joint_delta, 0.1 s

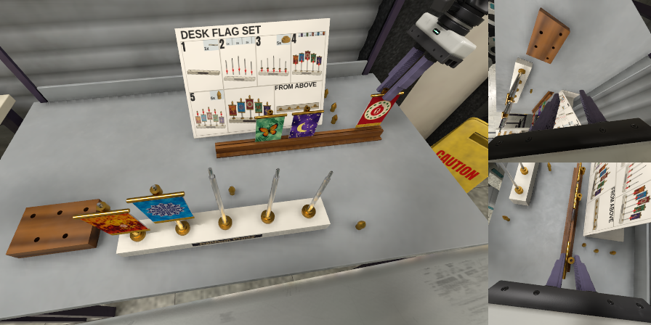R joints 94 47 -106 32 -58 90 -105, 564 -465 166, 2 34 -94, 100 -3 1, 22. L joints 84 93 -78 97 123 -68 -51, 462 411 263, 42 -53 -74, 78 62 0, 51. Torso joints 351. Base. Head -10 55. Camera 141 -13 549, 56 -10 -82, -17 -99 0

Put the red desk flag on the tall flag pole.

R551535466585509495545478 L499502499502501503498500 T502 B500500500
